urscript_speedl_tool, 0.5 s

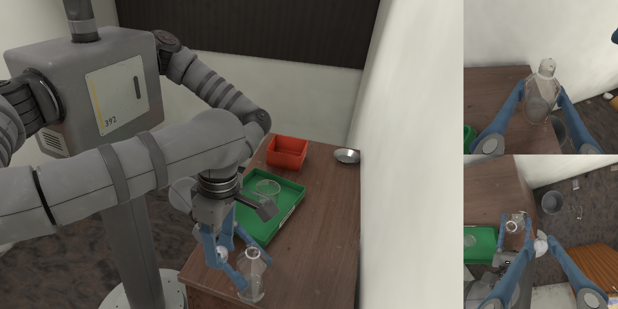R -21 482 393, 0 100 0, -42 0 -91, 29. L 50 612 446, 67 38 -64, -69 0 -72, 66. Camera 695, 0 55 83, 100 0 0

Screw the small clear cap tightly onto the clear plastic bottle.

speedl(in_tool([0.000, 0.000, 0.000, 0.00, 0.00, 0.00]), a=5) # right
rq_move(255) # right
speedl(in_tool([0.000, 0.000, 0.000, 0.00, 0.00, 0.00]), a=5) # left
rq_move(138) # left
